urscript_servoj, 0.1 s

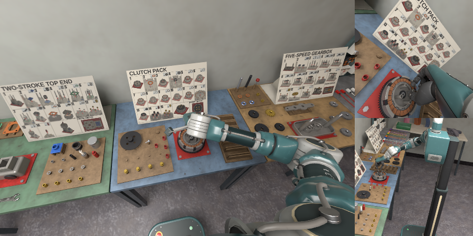R joints 37 49 -64 118 17 -78 63, 489 -146 926, 2 -11 -99, 100 0 2, 4, tips 15 33 124, 16 60 126, 6 44 74, -10 40 66, -21 39 60. Torso joints 814. Base. Head -11 53. Camera 125 -19 1527, 59 -11 -80, -19 -98 0
servoj([0.6440, 0.8474, -1.1105, 2.0567, 0.2932, -1.3570, 1.1000])
rq_move(244)
set_thumb([0.015, 0.033, 0.124])
set_index([0.016, 0.060, 0.126])
set_middle([0.006, 0.044, 0.074])
set_ring([-0.010, 0.040, 0.066])
set_little([-0.021, 0.039, 0.060])
set_torso([0.814])
set_base([0.000, 0.000, 0.0000])
set_head([-0.1924, 0.9243])

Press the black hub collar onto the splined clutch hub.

servoj([0.6410, 0.8612, -1.1168, 2.0466, 0.2907, -1.3592, 1.0796])
rq_move(243)
set_thumb([0.015, 0.032, 0.125])
set_middle([0.006, 0.044, 0.075])
set_ring([-0.010, 0.041, 0.066])
set_base([0.000, 0.000, -0.0001])
